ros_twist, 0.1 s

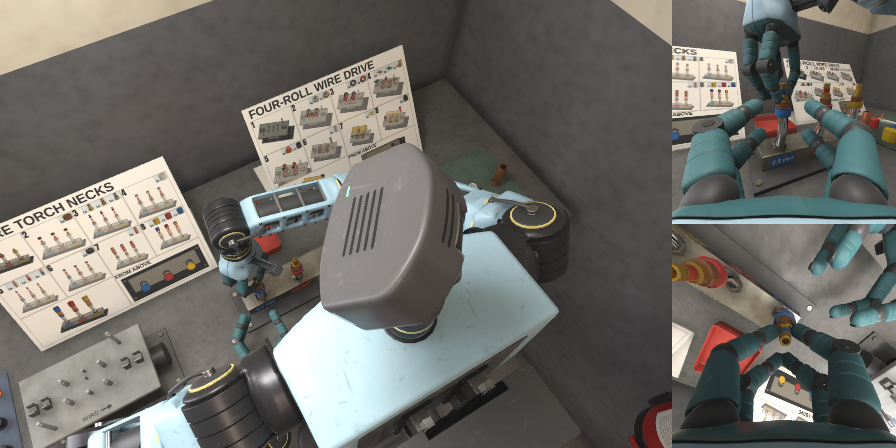R 372 135 145, 0 1 -100, -58 81 1, 10, tips 18 -12 129, 19 14 131, -19 3 131, -19 -7 130. L 290 151 119, 90 -38 22, -39 -92 0, 42, tips 19 29 131, 19 -30 132, -19 -29 131, -19 29 131. Base. Camera -88 165 1079, 45 -23 -86, -49 -87 -2

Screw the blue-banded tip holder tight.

right_twist: {linear: {x: 0.004, y: -0.005, z: -0.001}, angular: {x: 0.01, y: 0.00, z: -0.33}}
right_gripper: {position: 0.000}
right_thumb: {thumb_x: 0.000, thumb_y: 0.000, thumb_z: 0.000}
right_index: {index_x: 0.000, index_y: 0.000, index_z: 0.000}
right_middle: {middle_x: 0.000, middle_y: 0.000, middle_z: 0.000}
right_ring: {ring_x: 0.000, ring_y: 0.000, ring_z: 0.000}
left_twist: {linear: {x: 0.000, y: 0.000, z: 0.000}, angular: {x: 0.00, y: 0.00, z: 0.00}}
left_gripper: {position: 0.042}
left_thumb: {thumb_x: 0.000, thumb_y: 0.000, thumb_z: 0.000}
left_index: {index_x: 0.000, index_y: 0.000, index_z: 0.000}
left_middle: {middle_x: 0.000, middle_y: 0.000, middle_z: 0.000}
left_ring: {ring_x: 0.000, ring_y: 0.000, ring_z: 0.000}
cmd_vel: {linear: {x: 0.000, y: 0.000}, angular: {z: 0.00}}
